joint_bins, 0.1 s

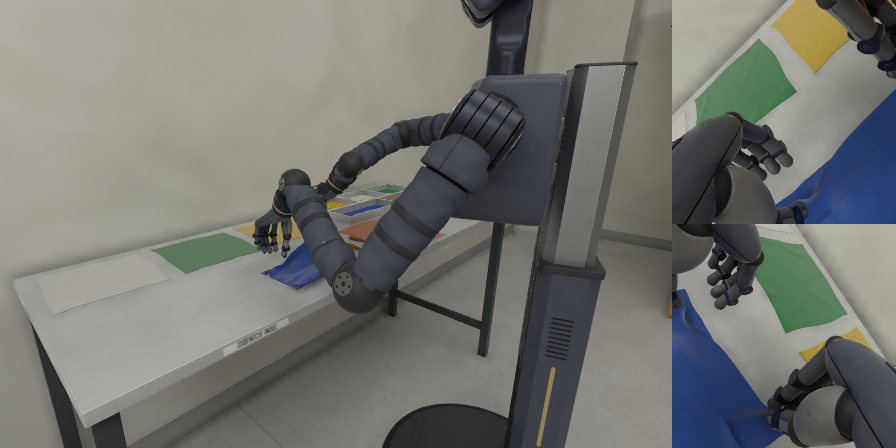R joints 82 34 -101 113 40 -67 79, 518 -63 875, 0 0 -100, 98 22 0, 0, tips 15 39 125, 20 51 126, 4 48 125, -13 47 122, -28 49 109. L joints 29 15 -31 104 22 -84 12, 554 79 856, 0 0 -100, -91 42 0, 34, tips 15 -24 124, 21 -73 125, 4 -74 125, -13 -74 122, -27 -76 109. Torso joints 681. Base. Camera 31 875 1211, 39 -87 -29, -91 -41 0

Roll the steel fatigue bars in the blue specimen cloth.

128 128 128 128 128 128 128 2 128 128 128 128 128 128 128 128 128 128 128 128 128 128 128 128 126 126 127 127 129 128 99 128 128 128 128 127 129 128 128 128 128 128 128 128 128 128 128 128 128 128
